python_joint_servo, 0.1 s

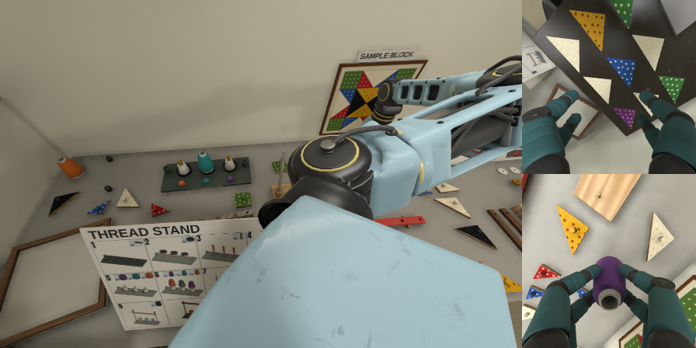R joints 71 141 -110 87 108 -60 -39, -16 -679 116, 0 0 -100, 92 -39 0, 21, tips 19 -17 130, 19 20 131, -19 20 130, -19 -19 130. L joints 121 69 -107 108 -76 98 121, 433 315 313, 0 0 -100, 13 99 0, 80, tips 18 48 131, 19 -48 131, -19 -49 131, -19 48 131. Torso joints 736. Base. Head -64 52. Camera 84 -68 629, 27 -55 -79, -90 -44 0
right.servo_j([1.241, 2.463, -1.912, 1.519, 1.890, -1.053, -0.674])
right.gripper.move(0.021)
right.move_thumb(0.019, -0.017, 0.130)
right.move_index(0.019, 0.020, 0.131)
right.move_middle(-0.019, 0.020, 0.130)
right.move_ring(-0.019, -0.019, 0.130)
left.servo_j([2.115, 1.199, -1.862, 1.883, -1.321, 1.716, 2.118])
left.gripper.move(0.080)
left.move_thumb(0.018, 0.048, 0.131)
left.move_index(0.019, -0.048, 0.131)
left.move_middle(-0.019, -0.049, 0.131)
left.move_ring(-0.019, 0.048, 0.131)
torso.move(0.736)
base.move(0.000, 0.000, 0.000)
head.move(-1.111, 0.910)

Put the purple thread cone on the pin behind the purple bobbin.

right.servo_j([1.174, 2.454, -1.804, 1.617, 1.895, -1.087, -0.549])
right.gripper.move(0.006)
right.move_thumb(0.018, 0.000, 0.122)
right.move_index(0.019, -0.010, 0.117)
right.move_middle(-0.019, -0.007, 0.118)
right.move_ring(-0.019, 0.007, 0.118)
left.gripper.move(0.081)
left.move_middle(-0.019, -0.048, 0.131)
